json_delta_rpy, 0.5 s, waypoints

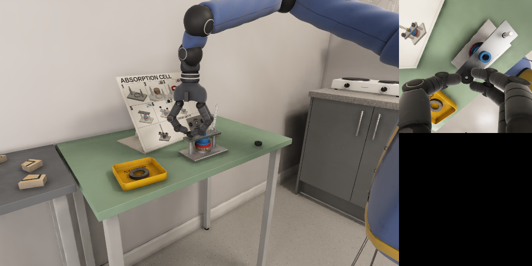R 700 82 88, 1 0 -100, -88 -47 -1, 17, tips 0 -20 158, 15 20 160, -15 19 160. Base. Camera 169 646 359, 62 -71 -33, -75 -66 1

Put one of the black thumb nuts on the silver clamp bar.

{"arm": {"position": {"x": -1.4, "y": -2.2, "z": -1.2}, "rotation": {"roll": 0.0, "pitch": 0.2, "yaw": -57.3}, "grip": 0.01, "thumb": {"thumb_x": 0.0, "thumb_y": 19.2, "thumb_z": -11.3}, "index": {"index_x": 0.0, "index_y": -18.6, "index_z": -11.2}, "middle": {"middle_x": 0.0, "middle_y": -17.6, "middle_z": -11.1}}}
